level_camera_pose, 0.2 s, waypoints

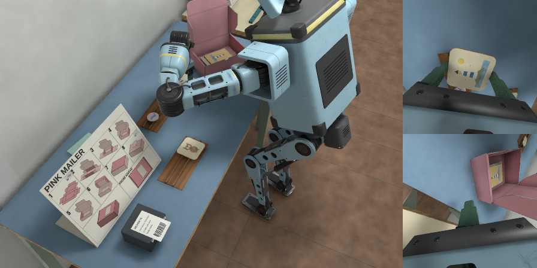R 295 1117 1656, -54 79 -30, -69 -62 -38, 0. L -89 1108 1240, 0 100 0, 71 0 -70, 94. Base. Camera 2041, 0 77 64, 100 0 0
R574779664446579470431438462000 L478777560500600500571500430094 B500500500

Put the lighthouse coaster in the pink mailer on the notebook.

L482777570500600500568500427089
